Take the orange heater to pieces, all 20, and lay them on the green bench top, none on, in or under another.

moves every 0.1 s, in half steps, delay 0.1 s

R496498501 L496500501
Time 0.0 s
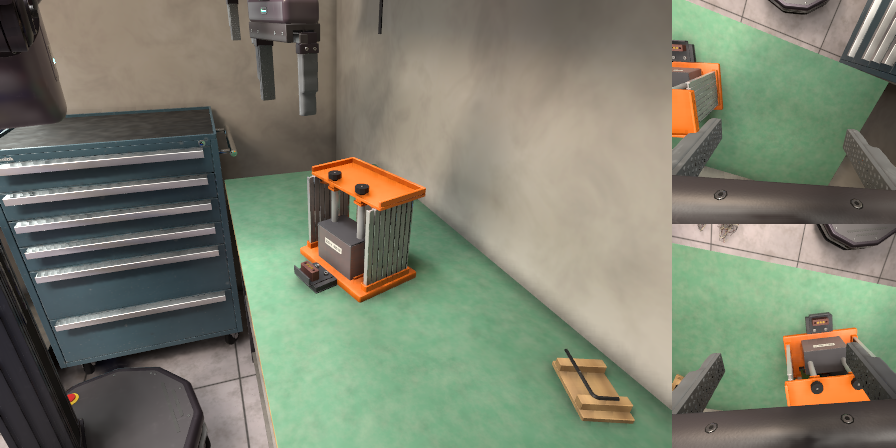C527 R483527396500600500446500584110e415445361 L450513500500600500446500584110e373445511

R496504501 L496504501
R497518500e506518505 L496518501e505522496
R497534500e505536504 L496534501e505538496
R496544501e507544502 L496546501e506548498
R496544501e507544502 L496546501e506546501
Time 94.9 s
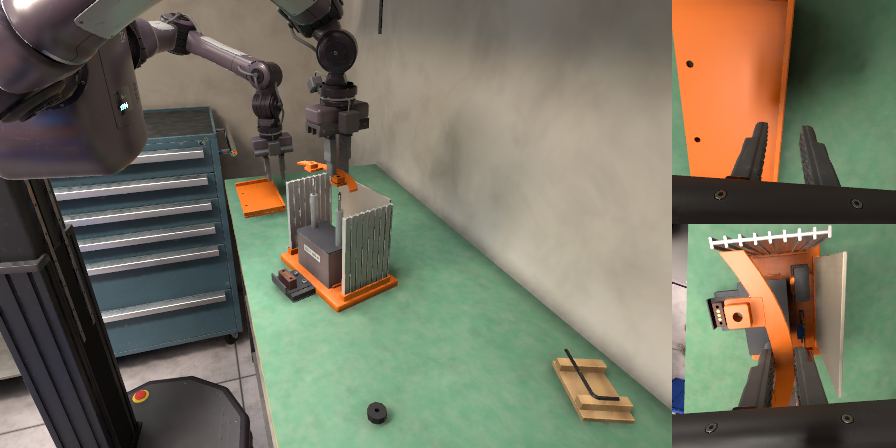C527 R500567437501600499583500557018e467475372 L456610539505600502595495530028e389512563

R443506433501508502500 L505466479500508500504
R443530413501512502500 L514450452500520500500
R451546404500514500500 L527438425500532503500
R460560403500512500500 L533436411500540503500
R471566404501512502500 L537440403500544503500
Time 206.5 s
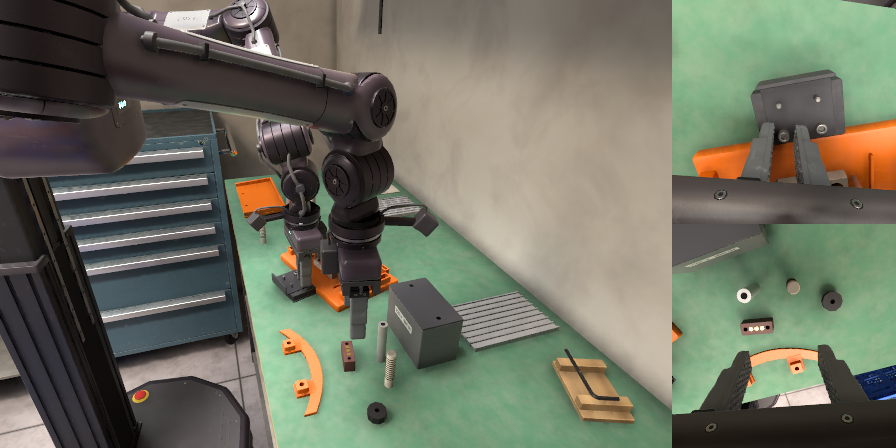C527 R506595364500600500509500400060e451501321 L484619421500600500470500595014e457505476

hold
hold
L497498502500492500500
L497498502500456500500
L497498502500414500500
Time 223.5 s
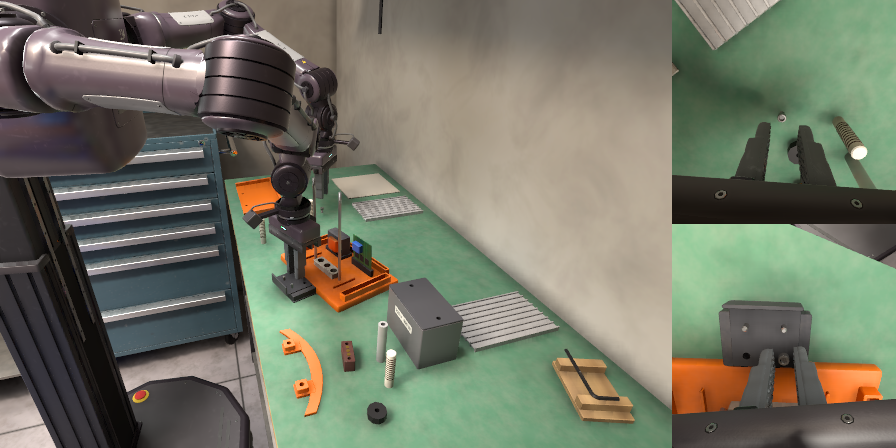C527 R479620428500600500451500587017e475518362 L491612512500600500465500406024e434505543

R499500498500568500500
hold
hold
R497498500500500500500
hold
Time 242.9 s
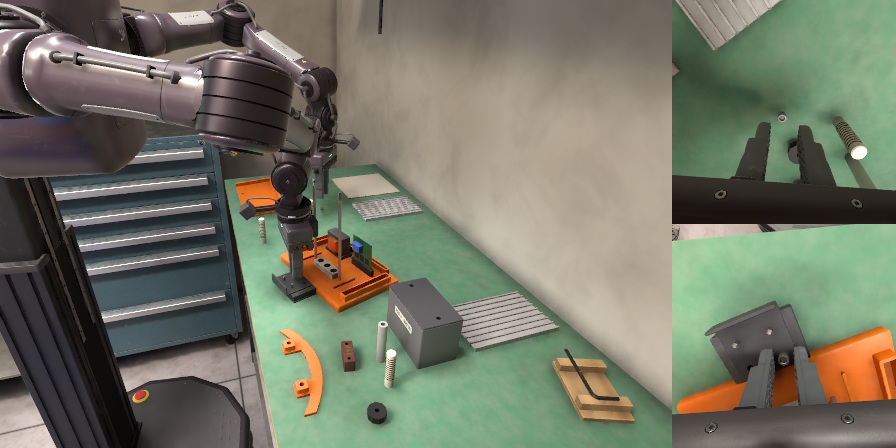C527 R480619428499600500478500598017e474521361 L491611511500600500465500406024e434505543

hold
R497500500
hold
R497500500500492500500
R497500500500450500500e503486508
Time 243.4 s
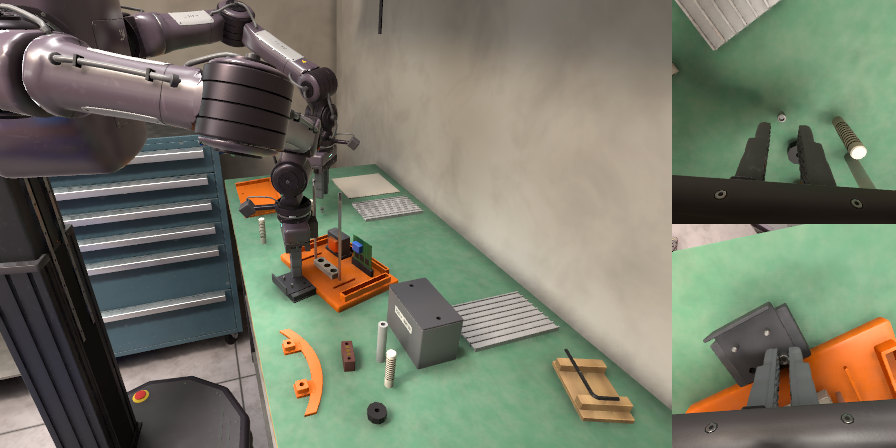C527 R480619428500600500477500597009e474521361 L491611511500600500465500406024e434505543

R497500500502406499500
R497500500500386500500e505470514
R497500500500384500500
R497500500500384500500e504472519
R497500500500382500500
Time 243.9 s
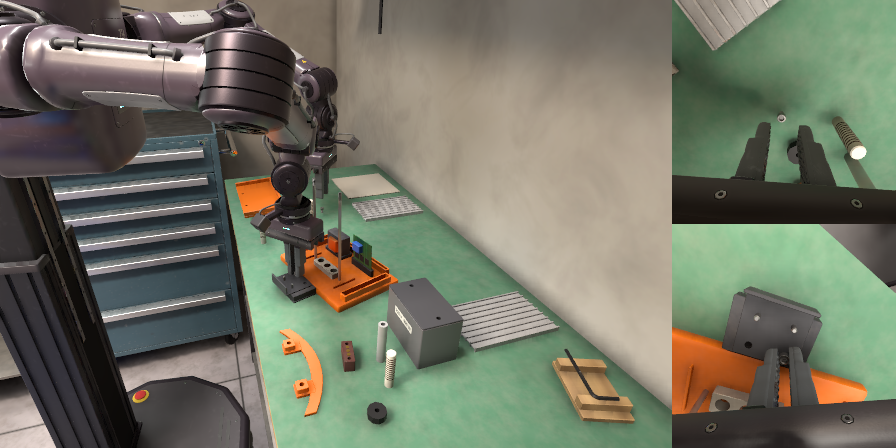C527 R480619428500600500405500532009e476513364 L491611511500600500465500406024e434505543

R497500500500382500500e503470520
R497500500500384500500
R497500500500382500500e501468522
R499500498500390500510
R499500498500432500509
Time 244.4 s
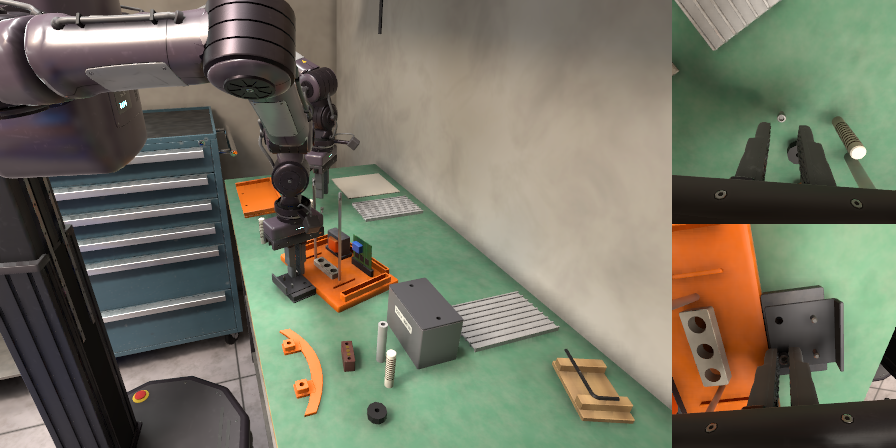C527 R480619428500600500429500430009e476504369 L491611511500600500465500406024e434505543

hold
hold
R499498498500500500500
hold
hold
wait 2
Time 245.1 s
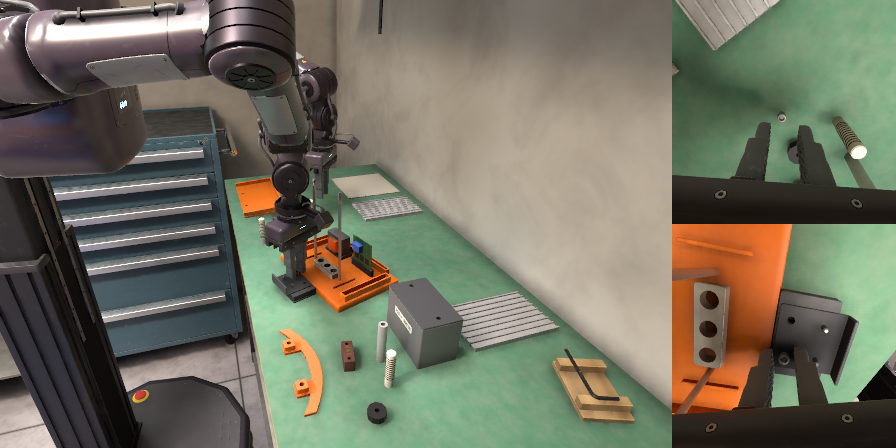C527 R480619428500600499436499423018e476504370 L491611511500600500465500406024e434505543

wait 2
R499500498500550500500e501512492
R499500498500600500500
R498498497500616500500e500530480
R498498497500618500500
R497500500500618500500
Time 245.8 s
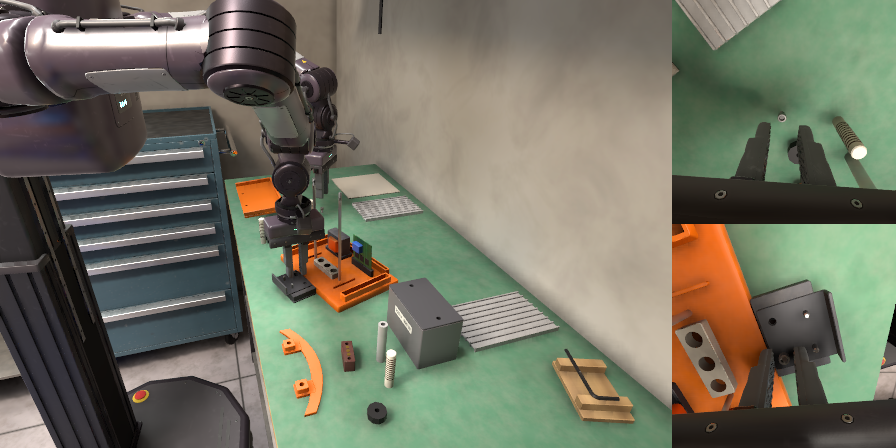C527 R480619428500600500402500483018e476510366 L491611511500600500465500406024e434505543

R499500498499618498500e498534487
R498500497500616500500
R499500498500616500500e497524490
R499500498500618500500
R497498500500610500483
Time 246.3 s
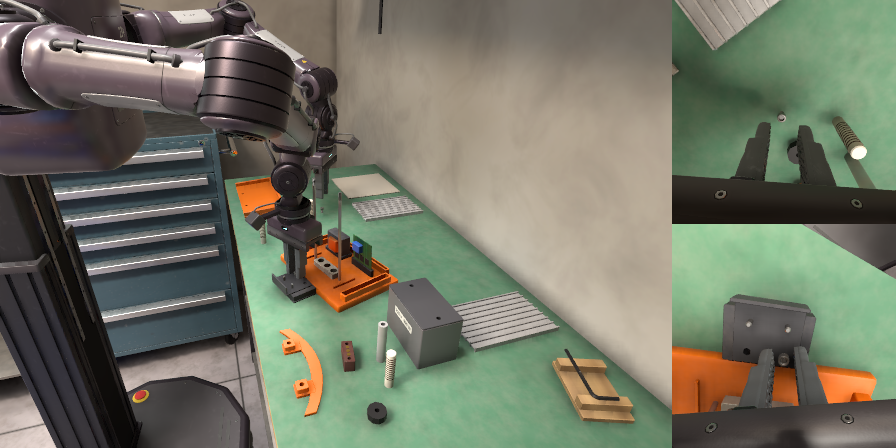C527 R480620428500600500441500581018e475518362 L491612511500600500465500406024e434505543

R496498498500568500500
hold
R499498498500504500500
hold
hold
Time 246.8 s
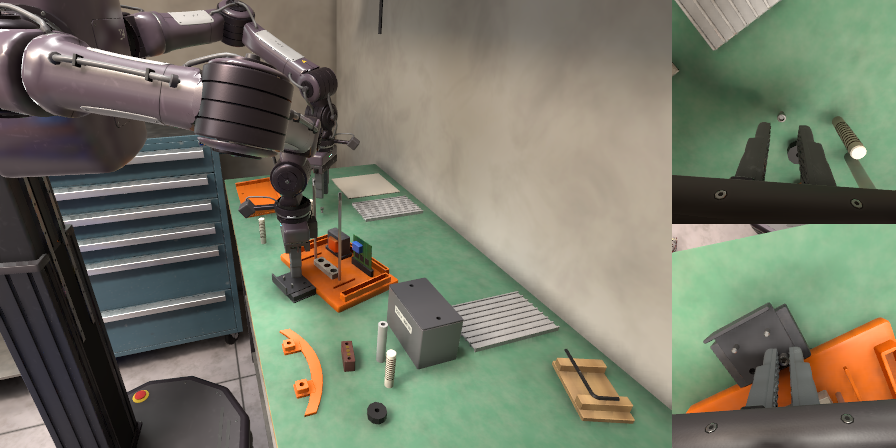C527 R479619428499600500480500598009e474521361 L491611511500600500465500406024e434505543

R499500498500490500500
R499500498500450500500e504482509
R499500498500406500500
R499500498500386500500
R500500500502384499500e505472516 Le505504496
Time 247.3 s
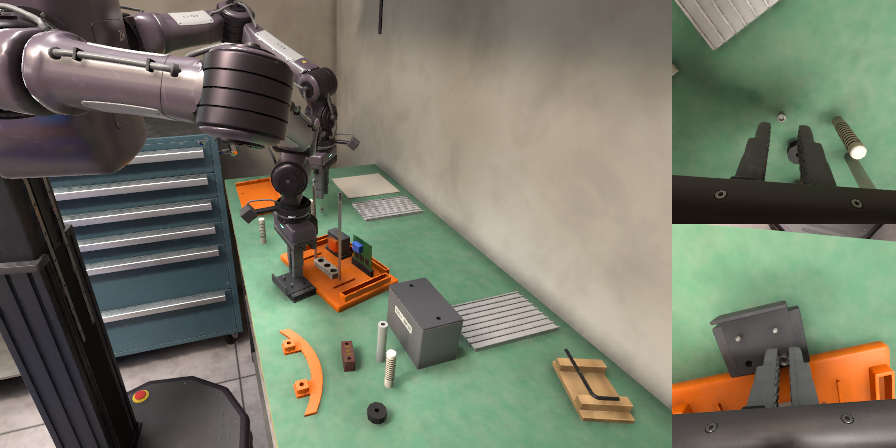C527 R479619428499600500436500577009e475517362 L491611511500600500465500406024e434505543

R498500501502382499500
R497500500500382500500
R497500500500382500500e503470518
R497500500500382500500
R497500500500382500500e501468522
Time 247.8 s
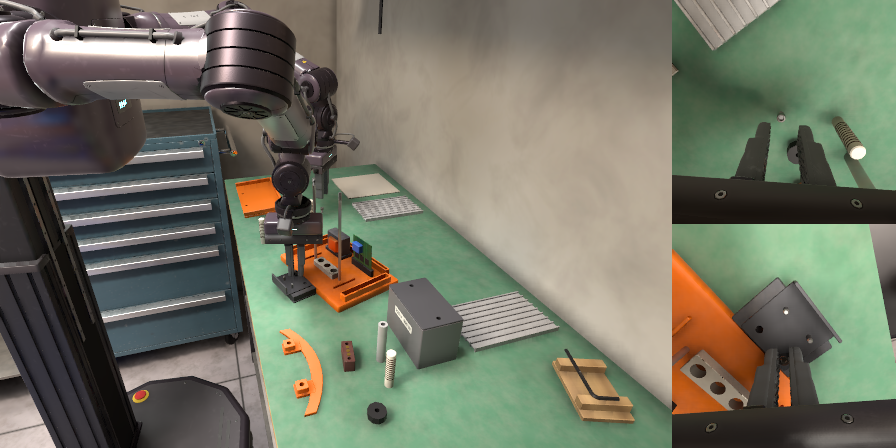C527 R480619428500600500403499476009e476508367 L491611511500600500465500406024e434505543

R497500500502392499510 Le505494494
R497500500502432499508
R497500500500476500500
hold
R499498498500510500500
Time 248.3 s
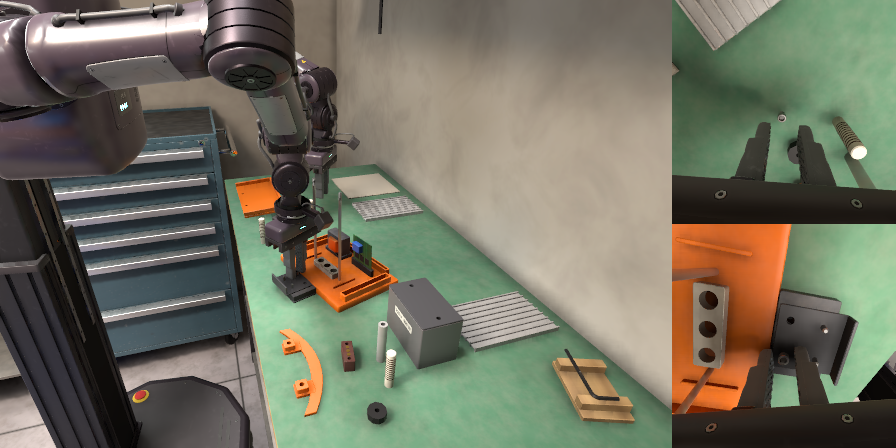C527 R479619428500600500437500423017e476504370 L491611511500600500465500406024e434504542

R499498498500550500500e501512492
R499498498500594500500
R499500498500614500500e501530484
R498500497500618500500
R499498498500618500500
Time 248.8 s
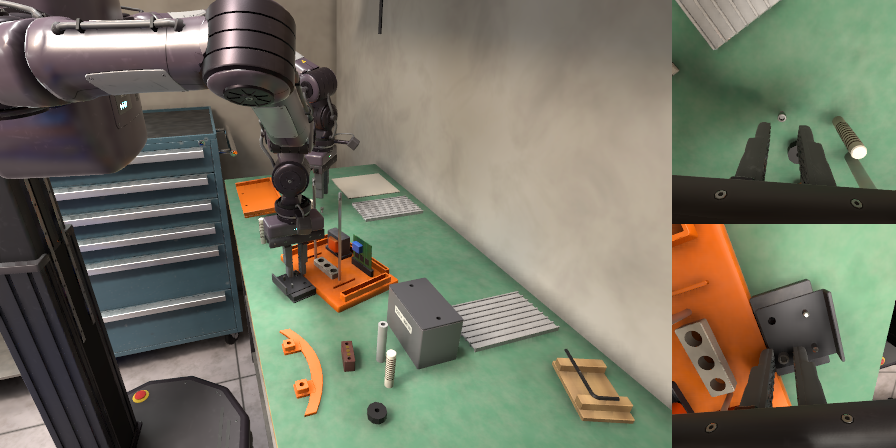C527 R480619428500600500402500482017e476510366 L491611511500600500465500406024e434504542

R499500498499618498500e498534487
R499500498499618498500 Le503504498
R499500498500618500500e497526490
R498500497500618500500
R499496498500608500483
